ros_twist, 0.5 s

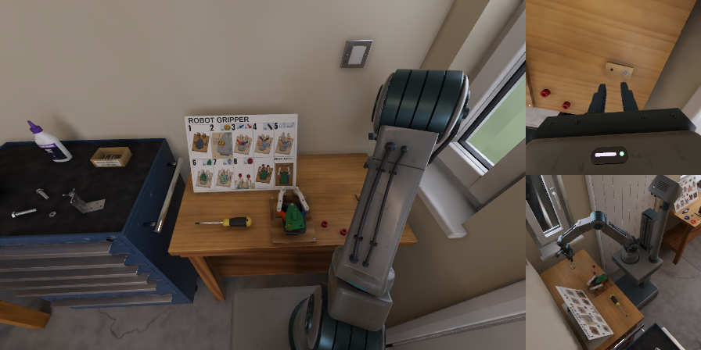R 489 -278 107, -1 1 -100, 30 -95 -1, 25. Base. Camera 3 146 683, 68 -3 -73, -5 -100 0

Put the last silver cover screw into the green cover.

twist: {linear: {x: 0.011, y: -0.051, z: -0.097}, angular: {x: 0.00, y: 0.00, z: 0.34}}
gripper: {position: 0.025}
cmd_vel: {linear: {x: 0.000, y: 0.000}, angular: {z: 0.000}}
